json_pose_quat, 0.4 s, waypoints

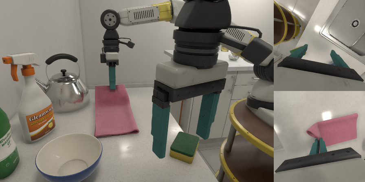R 763 -252 1004, 0 10 -100, -2 99 10, 6. L 656 221 1074, 0 0 -100, 94 34 -1, 95. Camera 791 473 1278, -17 -91 -38, -98 17 3
{"right": {"position": [0.763, -0.252, 1.004], "rotation": [0.001, -0.012, 0.999, 0.050], "gripper": 0.006}, "left": {"position": [0.656, 0.221, 1.074], "rotation": [0.001, -0.575, -0.818, 0.003], "gripper": 0.095}}

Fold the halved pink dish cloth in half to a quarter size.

{"right": {"position": [0.761, -0.180, 1.047], "rotation": [-0.001, -0.012, 0.998, -0.056], "gripper": 0.007}, "left": {"position": [0.657, 0.221, 1.074]}}
